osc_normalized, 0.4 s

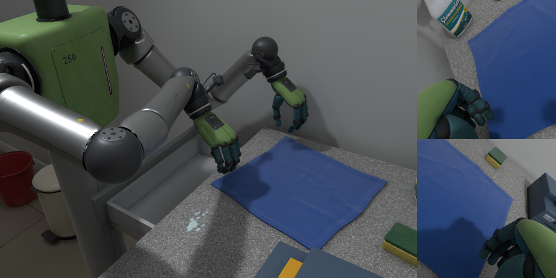R 452 52 984, -1 2 -100, 95 -30 -1, 26, tips 15 27 124, 21 67 126, 4 68 125, -12 68 122, -28 70 109. L 544 288 983, -9 4 -99, -97 24 10, 26, tips 15 -26 124, 21 -67 126, 4 -68 125, -12 -68 122, -28 -70 110. Camera 772 -654 1536, -39 76 -53, 90 43 -5

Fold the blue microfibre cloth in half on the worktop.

[0.028, 0.046, -0.222, -0.037, -0.034, -0.067, 0.45, 0.000, 0.000, 0.000, 0.000, 0.000, 0.000, 0.000, 0.000, 0.000, 0.000, 0.000, 0.000, 0.000, 0.000, 0.000, 0.015, 0.021, -0.224, 0.000, -0.110, -0.275, 0.47, 0.000, 0.000, 0.000, 0.000, 0.000, 0.000, 0.000, 0.000, 0.000, 0.000, 0.000, 0.000, 0.000, 0.000, 0.000]
